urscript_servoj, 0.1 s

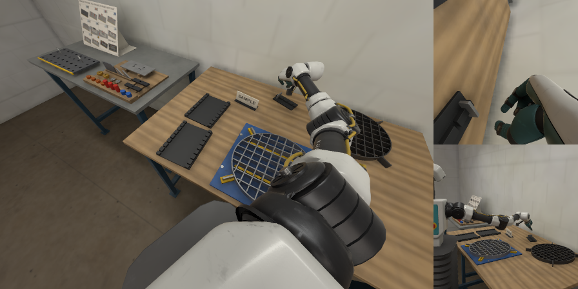R joints 20 70 55 64 -39 -49, 419 -832 95, 10 -61 -79, 99 9 6, 6, tips 15 32 124, 16 62 125, 6 43 74, -10 40 66, -21 39 60. Torso joints 316. Base. Head -38 52. Camera 77 -53 556, 44 -38 -82, -62 -79 3
servoj([0.3548, 1.2149, 0.9617, 1.1086, -0.6846, -0.8633])
rq_move(239)
set_thumb([0.015, 0.032, 0.124])
set_index([0.016, 0.062, 0.125])
set_middle([0.006, 0.043, 0.074])
set_ring([-0.010, 0.040, 0.066])
set_little([-0.021, 0.039, 0.060])
set_torso([0.316])
set_base([0.000, 0.000, 0.0000])
set_head([-0.6640, 0.9079])

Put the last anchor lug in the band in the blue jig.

servoj([0.3884, 1.1512, 0.9122, 1.0785, -0.6575, -0.9138])
set_index([0.015, 0.062, 0.125])
set_base([0.000, 0.000, -0.0001])
